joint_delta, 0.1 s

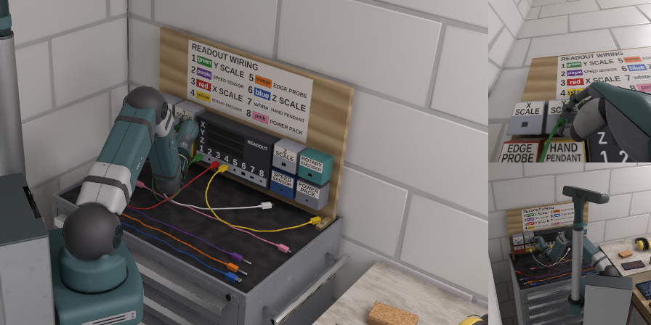R joints -51 59 94 -83 37, 490 588 157, 29 94 -19, 60 -2 80, 2, tips 16 25 125, 24 44 119, 5 40 64. Torso joints 732. Base. Camera -255 -1235 1118, 41 78 -48, 90 -43 6

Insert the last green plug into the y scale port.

R501501498501500512t500483500i496493496m500500501 B500500500
